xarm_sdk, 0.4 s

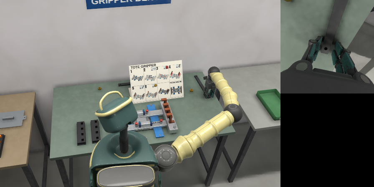R 789 -716 21, 0 -1 -100, 16 -99 1, 42. Base. Camera -804 13 1568, 73 -8 -68, -9 -100 2
arm.set_servo_cartesian([788.8, -716.1, 20.9, 179.4, 0.2, 9.0])
arm.set_gripper_position(322)
base.move(0.0, 0.0, 0.0)

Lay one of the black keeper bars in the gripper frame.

arm.set_servo_cartesian([789.4, -714.6, 21.7, 179.5, 0.2, 8.5])
arm.set_gripper_position(109)
base.move(0.0, 0.1, 0.0)
